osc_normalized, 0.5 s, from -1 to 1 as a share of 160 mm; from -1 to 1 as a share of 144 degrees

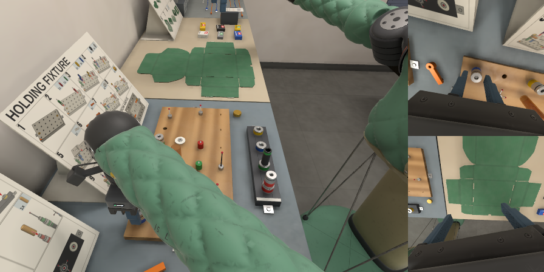R 528 -612 274, 0 0 -100, 0 -100 0, 110. L 870 28 44, 0 0 -100, -27 -96 0, 37. Base. Camera 798 336 516, -17 -72 -67, -98 22 1

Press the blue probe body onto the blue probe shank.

[0.000, -0.001, 0.000, 0.000, 0.000, 0.000, -1.00, 0.002, -0.006, -0.097, 0.000, 0.000, 0.000, 0.32, 0.000, 0.000, 0.000]
